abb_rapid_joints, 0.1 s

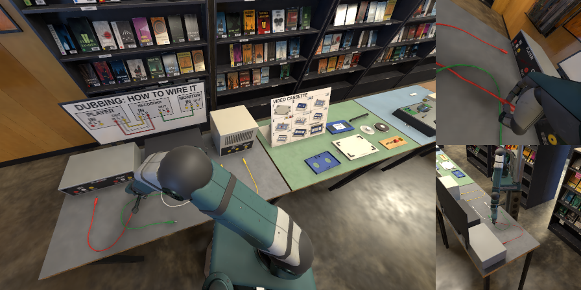R joints -73 44 101 -1 -2, 223 583 26, 2 -3 -100, 26 97 -2, 1, tips 18 34 106, 19 56 108, 6 44 65. Torso joints 665. Base. Head 6 52. Camera 15 181 750, 61 6 -79, 10 -100 0
MoveAbsJ [-73.1,44.1,101.0,-0.9,-2.3], vmax, fine, tool0;
g_MoveTo 0.6;
Set_thumb [17.7,34.3,106.1];
Set_index [18.6,55.6,108.0];
Set_middle [6.3,44.2,64.8];
Set_torso [664.8];
Set_base [0.0,0.0,0.0];
Set_head [5.7,51.9];

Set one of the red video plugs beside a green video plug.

MoveAbsJ [-72.9,43.4,101.0,2.3,-0.7], vmax, fine, tool0;
g_MoveTo 0.3;
Set_thumb [17.7,44.3,101.1];
Set_index [20.6,43.6,101.0];
Set_middle [6.3,44.8,63.8];
Set_base [0.1,0.0,0.0];
